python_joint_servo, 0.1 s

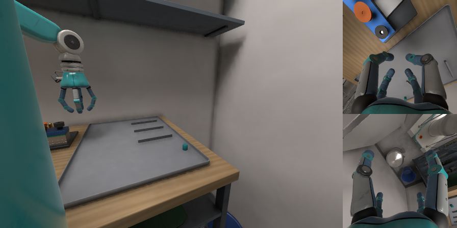R joints 85 54 -69 104 -83 92 158, 447 -180 1043, 0 0 -100, 0 100 0, 126, tips 0 -73 123, 72 0 123, 0 72 123, -72 0 123. L joints 72 136 -97 112 108 -68 -115, 180 639 1013, 0 1 -100, 19 98 1, 38, tips 0 26 123, 26 0 123, 0 -26 123, -25 0 123. Torso joints 474. Base. Head 50 15. Camera 136 72 1117, 62 74 -26, 77 -64 0
right.servo_j([1.491, 0.934, -1.209, 1.808, -1.456, 1.608, 2.756])
right.gripper.move(0.126)
right.move_thumb(0.000, -0.073, 0.123)
right.move_index(0.072, 0.000, 0.123)
right.move_middle(0.000, 0.072, 0.123)
right.move_ring(-0.072, 0.000, 0.123)
left.servo_j([1.251, 2.379, -1.687, 1.960, 1.878, -1.181, -2.006])
left.gripper.move(0.038)
left.move_thumb(0.000, 0.026, 0.123)
left.move_index(0.026, 0.000, 0.123)
left.move_middle(0.000, -0.026, 0.123)
left.move_ring(-0.025, 0.000, 0.123)
torso.move(0.474)
base.move(0.000, 0.000, 0.000)
head.move(0.871, 0.262)

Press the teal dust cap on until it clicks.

left.servo_j([1.236, 2.314, -1.609, 2.054, 1.855, -1.182, -1.740])
left.move_thumb(0.000, 0.025, 0.123)
left.move_ring(-0.025, 0.000, 0.122)
